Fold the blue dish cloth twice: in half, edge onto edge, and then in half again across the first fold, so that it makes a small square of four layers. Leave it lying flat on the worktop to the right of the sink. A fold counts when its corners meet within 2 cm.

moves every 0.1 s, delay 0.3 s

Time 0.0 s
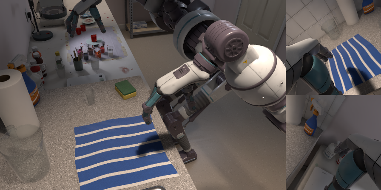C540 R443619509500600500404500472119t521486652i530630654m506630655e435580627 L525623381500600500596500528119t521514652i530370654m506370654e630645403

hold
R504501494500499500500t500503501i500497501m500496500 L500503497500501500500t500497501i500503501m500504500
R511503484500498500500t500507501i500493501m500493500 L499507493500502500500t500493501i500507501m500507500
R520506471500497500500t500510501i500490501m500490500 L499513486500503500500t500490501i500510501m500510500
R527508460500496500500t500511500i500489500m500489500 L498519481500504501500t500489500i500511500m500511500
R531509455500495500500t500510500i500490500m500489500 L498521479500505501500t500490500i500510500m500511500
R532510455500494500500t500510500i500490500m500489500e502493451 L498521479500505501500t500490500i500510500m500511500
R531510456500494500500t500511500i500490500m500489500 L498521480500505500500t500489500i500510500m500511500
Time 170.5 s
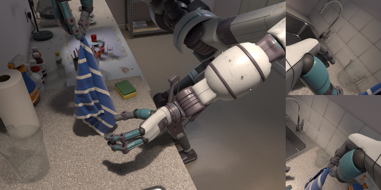C540 R461572405505599488421496439000t520551652i531565655m506559651e475558537 L484637377405526516516500599070t521487653i530397655m506396654e629562421

hold
hold
hold
hold
hold
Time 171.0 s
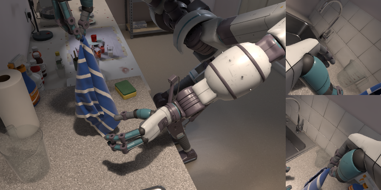C540 R461572405505599488421496439000t520551652i531565655m506559651e475558537 L484637377405526516516500599070t521487653i530397655m506396654e629562421

hold
hold
hold
hold
hold
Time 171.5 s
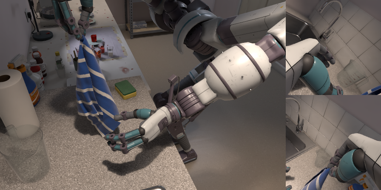C540 R461572405505599488421496439000t520551652i531565655m506559651e475558537 L484637377405526516516500599070t521487653i530397655m506396654e629562421

hold
hold
hold
hold
hold
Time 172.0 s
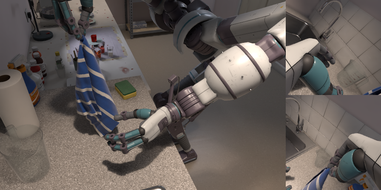C540 R461572405505599488421496439000t520551652i531565655m506559651e475558537 L484637377405526516516500599070t521487653i530397655m506396654e629562421

hold
R500503500
R500505500e500497503
R500507500e501495504
R500506500e501495504
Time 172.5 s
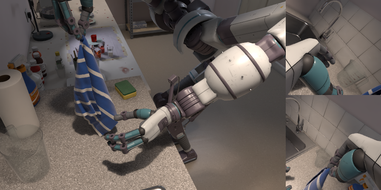C540 R461572405505599488421496439000t520551652i531565655m506559651e475558537 L484637377405526516516500599070t521487653i530397655m506396654e629562421

R500505500e500498502
R499503500
hold
hold
hold
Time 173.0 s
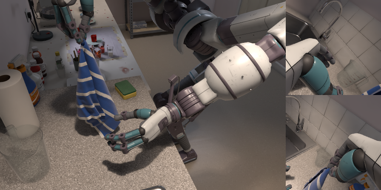C540 R461575405505599488421496439000t520551652i531565655m506559651e475557539 L484637377405526516516500599070t521487653i530397655m506396654e629562421

hold
hold
hold
hold
hold
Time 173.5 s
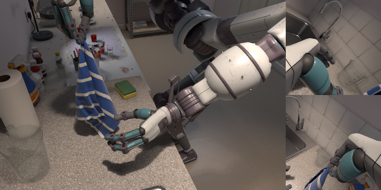C540 R461575405505599488421496439000t520551652i531565655m506559651e474557539 L484637377405526516516500599070t521487653i530397655m506396654e629562421

hold
hold
hold
hold
hold
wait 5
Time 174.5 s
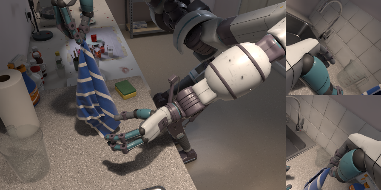C540 R461575405505599488421496439000t520551652i531565655m506559651e474557539 L484637377405526516516500599070t521487653i530397655m506396654e629562421

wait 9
L493502502
L486504505
L480505510
L480504515
L484502521
L489501525
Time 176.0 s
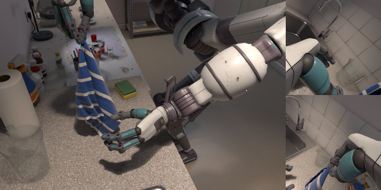C540 R461575405505599488421496439000t520551652i531565655m506559651e474557539 L480638378405526516516500599070t521487653i530397655m506396654e626562420

L491500526
L491500526
L491501526
L492500525
L493500522
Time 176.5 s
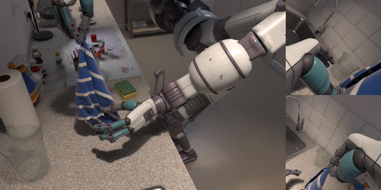C540 R461575405505599488421496439000t520551652i531565655m506559651e475557539 L473639390405526515516500599070t521487653i530397655m506396654e617559417

L494500519
L496500514
L497500511
L498500506
L499500502
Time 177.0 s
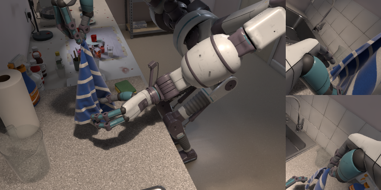C540 R461575405505599488421496439000t520551652i531565655m506559651e475557539 L470639401405526515516500599070t521487653i530397655m506396654e611556416

hold
hold
hold
hold
hold
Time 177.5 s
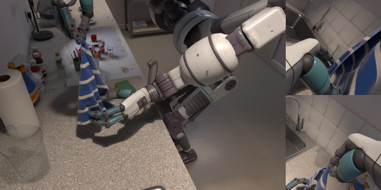C540 R461575405505599488421496439000t520551652i531565655m506559651e474557539 L469639403405526515516500599070t521487653i530397655m506396654e610556416

hold
hold
hold
hold
hold
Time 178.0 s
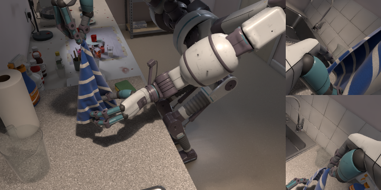C540 R461575405505599488421496439000t520551652i531565655m506559651e474557539 L469639403405526515516500599070t521487653i530397655m506396654e610556416

hold
hold
hold
hold
hold
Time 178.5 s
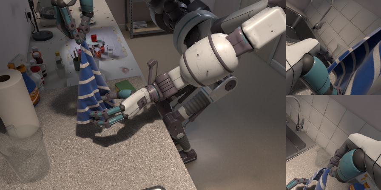C540 R461575405505599488421496439000t520551652i531565655m506559651e474557539 L469639403405526515516500599070t521487653i530397655m506396654e610556416

hold
hold
hold
hold
hold
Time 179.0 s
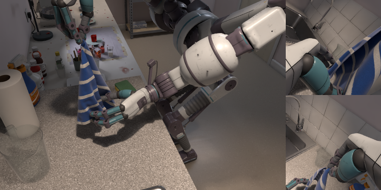C540 R461575405505599488421496439000t520551652i531565655m506559651e474557539 L469639403405526515516500599070t521487653i530397655m506396654e610556416

hold
hold
hold
hold
hold
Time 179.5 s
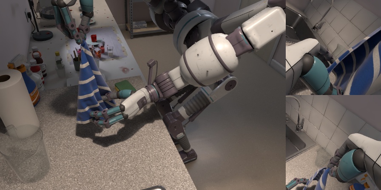C540 R461575405505599488421496439000t520551652i531565655m506559651e474557539 L469639403405526515516500599070t521487653i530397655m506396654e610556416

hold
hold
hold
hold
R499500500 L499500500500499500500
R497500499 L499500500500498500500
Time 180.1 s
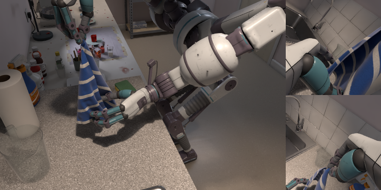C540 R461575405505599488421496439000t520551652i531565655m506559651e474557539 L469639403405526515516500599070t521487653i530397655m506396654e610556416

R495500499 L498500500500496500500e485488503
R494500498 L498500499500494500500e470475510
R493500499 L498499499500493500500e450458521
R491500499 L497499501500494500500e432449532
R491500499 L495500502500495500500e427453536
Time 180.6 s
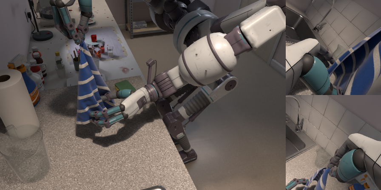C540 R460575405505599488421496439000t520551652i531565655m506559651e474557539 L469639403404526513513499599070t521487653i530397655m506396654e607554417

R492501498 L495502502500496500500e432465534
R492500497 Le455480523
R493500497 L500501499
R495500497 L502500498500499501500
R496499498
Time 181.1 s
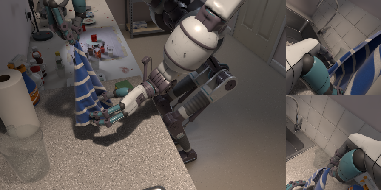C540 R456575404505599488421497439000t520551652i531565655m506559651e475559537 L467639403403526503503500600070t521487653i530397655m506396654e576532431

R495499499 L500501500e495500501
R496500500 L499501500
L500501500
R499500500 L501500499
hold
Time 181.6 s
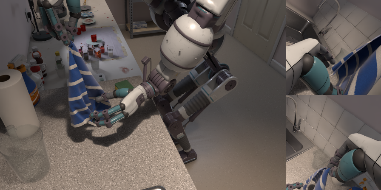C540 R453575403505599488421496439000t520551652i531565655m506559651e475560535 L468639402403525501501500600070t521487653i530397655m506396654e571531433

hold
hold
R500500500
hold
hold
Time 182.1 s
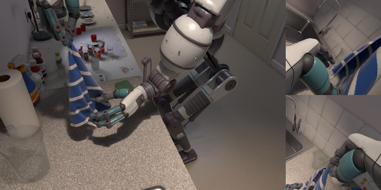C540 R452575403505599488421496439000t520551652i531565655m506559651e475560535 L468639402403525501501500600070t521487653i530397655m506396654e570531433

hold
hold
hold
hold
hold
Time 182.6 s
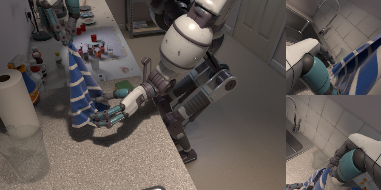C540 R452575403505599488421496439000t520551652i531565655m506559651e475560535 L468639402403525501501500600070t521487653i530397655m506396654e570531433

hold
hold
hold
hold
hold
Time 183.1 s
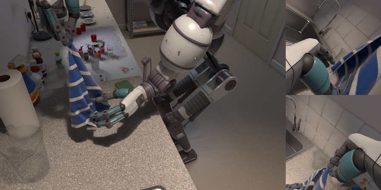C540 R452575403505599488421496439000t520551652i531565655m506559651e475560535 L468639402403525501501500600070t521487653i530397655m506396654e570531433

hold
hold
hold
hold
hold
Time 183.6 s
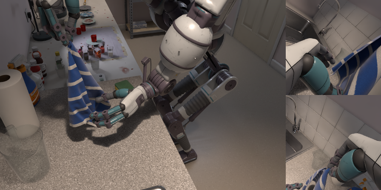C540 R452575403505599488421496439000t520551652i531565655m506559651e475560535 L468639402403525501501500600070t521487653i530397655m506396654e570531433

hold
hold
hold
hold
hold
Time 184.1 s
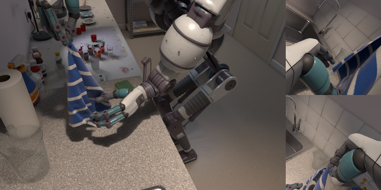C540 R452575403505599488421496439000t520551652i531565655m506559651e475560535 L468639402403525501501500600070t521487653i530397655m506396654e570531433

hold
hold
hold
hold
hold
hold
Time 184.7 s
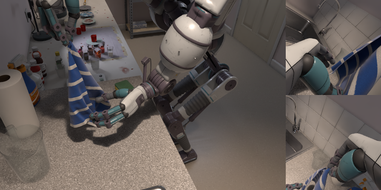C540 R452575403505599488421496439000t520551652i531565655m506559651e475560535 L468639402403525501501500600070t521487653i530397655m506396654e570531433

hold
hold
hold
hold
hold
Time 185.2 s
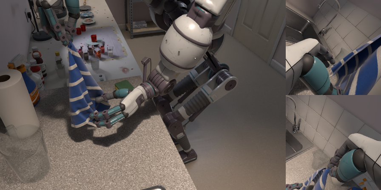C540 R452575403505599488421496439000t520551652i531565655m506559651e475560535 L468639402403525501501500600070t521487653i530397655m506396654e570531433

hold
hold
hold
hold
hold
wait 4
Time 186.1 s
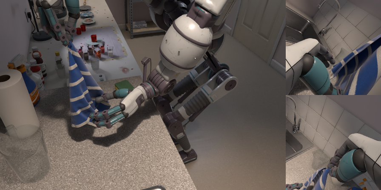C540 R452575403505599488421496439000t520551652i531565655m506559651e475560535 L468639402403525501501500600070t521487653i530397655m506396654e570531433

hold
hold
hold
hold
hold
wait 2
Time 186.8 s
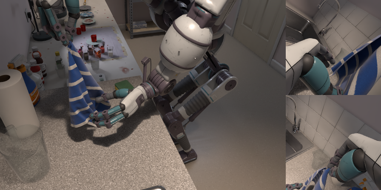C540 R452575403505599488421496439000t520551652i531565655m506559651e475560535 L468639402403525501501500600070t521487653i530397655m506396654e570531433

hold
hold
hold
hold
hold
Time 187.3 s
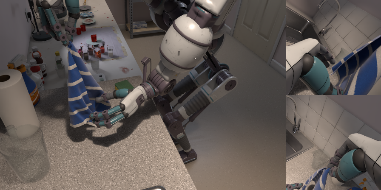C540 R452575403505599488421496439000t520551652i531565655m506559651e475560535 L468639402403525501501500600070t521487653i530397655m506396654e570531433

hold
hold
hold
hold
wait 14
R501500500 L499499501t500497500i500501500m500501500
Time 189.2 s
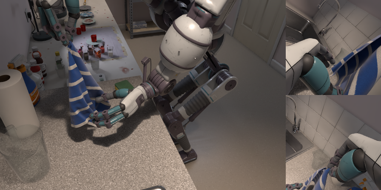C540 R452575403505599488421496439000t520551652i531565655m506559651e475560535 L468639402403525501501500600070t521487653i530397655m506396654e570531433

R503500499 L498499502499501499500t500493500i500504500m500504500e502500501
R504500499 L497499503499502499500t500490500i500508500m500508500e508503497
R505500498e500504497 L498499502500503499500t500489500i500510500m500510500e514506493
L498499501500503500500t500489500i500511500m500511500e517507491
R502501497 L498499501500503500500t500491500i500511500m500511500e518509490
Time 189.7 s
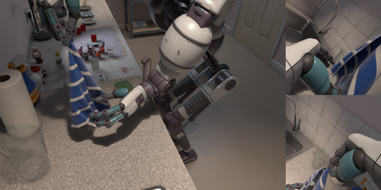C540 R453575403505599488421496439000t520551652i531565655m506559651e475560535 L467639402403526502502500600067t521485653i530398655m506397654e571530433

R499500497 L498500502500503500500t500492500i500511500m500511500e517509490
Re501505495 L498499502500503500500t500492500i500506500m500510500e516508491
R498500498 L499500502t500493500i500506500m500505500e513508492
R498501498 L499500502t500498500m500504500e512508492
R498500498 L499500502t500497500e511508492
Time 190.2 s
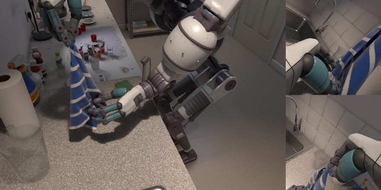C540 R454575401505599488421496439000t520551652i531565655m506559651e476561534 L466639404404526507507500600036t521470653i530415655m506414654e579534429

R498499498 L499499502t501492498i500507498m500504499e510508492
Lt502481495i499513496m500507498e510508493
R499500499 Lt501482495i499513496m500507498e510508494
Lt500492498i500506499m500504499
Lt499502501i500499501m500501500
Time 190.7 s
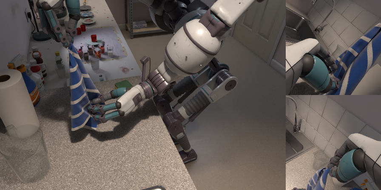C540 R453575400505599488421496439000t520551652i531565655m506559651e476563532 L465639405404526508508500600021t522463653i530421655m506421654e585538425

Lt499506502i500498501m500500501
Lt499506502i500498501
R500500500 L500500500t500505502i500498501
Lt500504501i500498501
hold
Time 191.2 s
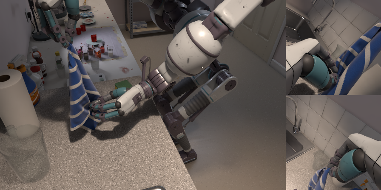C540 R453575400505599488421496439000t520551652i531565655m506559651e477563532 L465639405404526508509500600002t522451650i529431652m506427653e587540424

Lt500502501
Li500499501m500500501
Lt500502501
hold
hold
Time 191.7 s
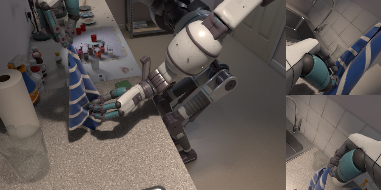C540 R453575400505599488421496439000t520551652i531565655m506559651e477563532 L465639405404526508509500600009t522458652i529428654m506427654e587540424

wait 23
L499500499
L499500498t500506501i500494501m499494501
R501500501 L499500497500501500500t500518501i501481501m500483501
L499500497t500526500i500474500m500479500
R501500501 L498500497t500523499i500477499m500476499
R501500501 L498500497t500514499i500486499m500484499
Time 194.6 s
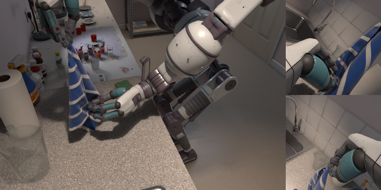C540 R453575400505599488421496439000t520551652i531565655m506559651e477563532 L465639404404526508509500600017t522461653i529424655m506424655e587540423

L497500496
R501499501 L498500495
L498500496i500499500
L498500496
R501500501 L498500497
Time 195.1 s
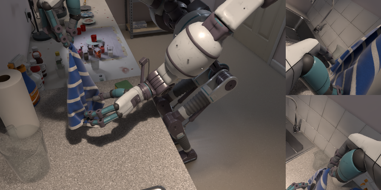C540 R453576401505599488421496439000t520551652i531565655m506559651e476562532 L464639402404526509510500600069t521487653i530398654m506397654e588541423

L498500497
R501500501 L499500497
L499500497
R501500500 L499500498
R501500500 L499500498
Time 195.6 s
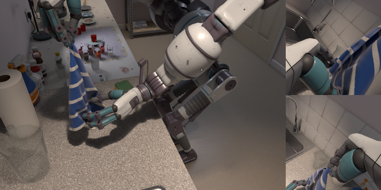C540 R454575401505599488421496439000t520551652i531565655m506559651e476562533 L463639401404526509510500600070t521488653i530397654m506397654e587542422

hold
hold
hold
hold
hold
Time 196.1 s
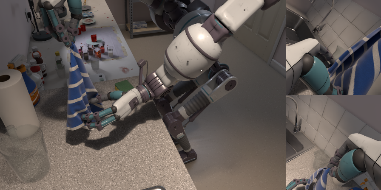C540 R454575401505599488421496439000t520551652i531565655m506559651e476562533 L462639400404526509510500600070t521488653i530397654m506397654e587542422

hold
hold
hold
hold
hold
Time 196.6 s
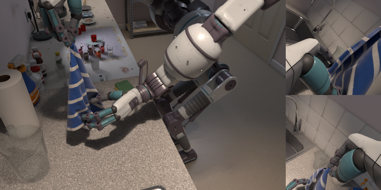C540 R454575401505599488421496439000t520551652i531565655m506559651e476562533 L462639400404526509509500600070t521488653i530397654m506397654e587542422

hold
hold
hold
hold
hold
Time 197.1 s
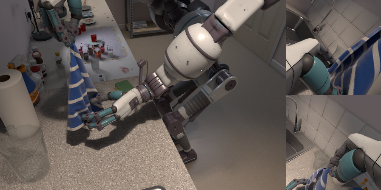C540 R454575401505599488421496439000t520551652i531565655m506559651e476562533 L462639400404526509509500600070t521488653i530397654m506397654e587542422

hold
hold
hold
hold
hold
hold
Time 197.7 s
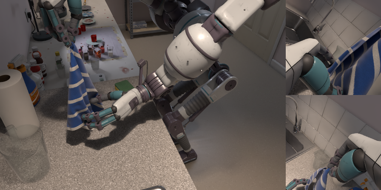C540 R454575401505599488421496439000t520551652i531565655m506559651e476562533 L462639400404526509509500600070t521488653i530397654m506397654e587542422

hold
hold
hold
hold
hold
hold
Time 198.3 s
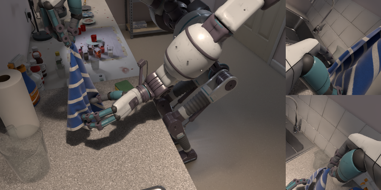C540 R454575401505599488421496439000t520551652i531565655m506559651e476562533 L462639400404526509509500600070t521488653i530397654m506397654e587542422

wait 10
L500500502t500497500i500502500m500502500
L500500503t500494500i500505500m500505500
L500500504
R500500499 L500500503t500495500i500505500m500505500
L500500503t500496500i500505500m500505500
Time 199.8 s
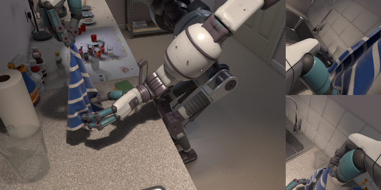C540 R454575401505599488421496439000t520551652i531565655m506559651e476562533 L462639400404526509509500600070t521487653i530397654m506397654e587542422

R500500499 L500500503t500496500i500505500m500505500
L500500504t500496500i500505500m500505500
R499500500 L500500504i500505500m500505500
L501500503t500497500i500505500m500505500
L501500503500501500500t500497500i500505500m500505500
